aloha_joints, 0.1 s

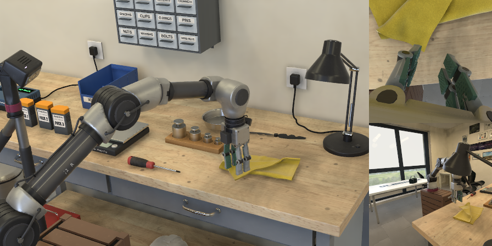R joints -70 53 52 -1 75 4, 575 593 968, 1 0 -100, 92 -39 1, 44. Camera 1409 -929 1942, -51 75 -43, 85 53 -7
[-1.229, 0.924, 0.908, -0.009, 1.304, 0.063, 0.40]

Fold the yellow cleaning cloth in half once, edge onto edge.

[-1.239, 0.941, 0.906, -0.008, 1.290, 0.108, 0.33]
